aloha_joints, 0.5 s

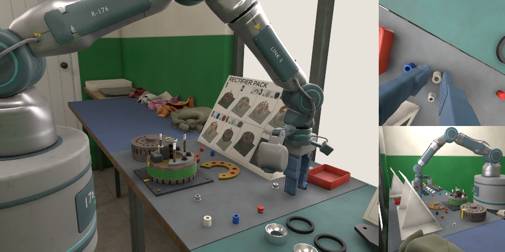R joints -5 60 79 1 41 -120, 677 59 21, 0 1 -100, -83 -56 0, 23. Torso joints 255. Camera 328 -632 399, 10 96 -27, 99 -11 0
[-0.087, 1.049, 1.380, 0.011, 0.711, -2.090, 0.26, 0.255]

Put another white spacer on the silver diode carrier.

[-0.088, 1.066, 1.371, 0.011, 0.701, -2.089, 0.26, 0.255]
